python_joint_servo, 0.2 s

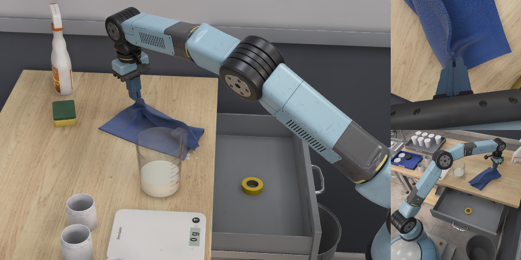R joints 17 54 -33 54 21 80 5, 869 -454 992, -8 -5 -100, 74 66 -9, 3. Camera 635 1134 1990, 3 -82 -57, -100 -5 2
arm.servo_j([0.305, 0.936, -0.576, 0.944, 0.374, 1.390, 0.089])
arm.gripper.move(0.003)

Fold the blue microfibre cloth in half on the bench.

arm.servo_j([0.266, 1.011, -0.602, 0.860, 0.385, 1.421, 0.284])
arm.gripper.move(0.000)
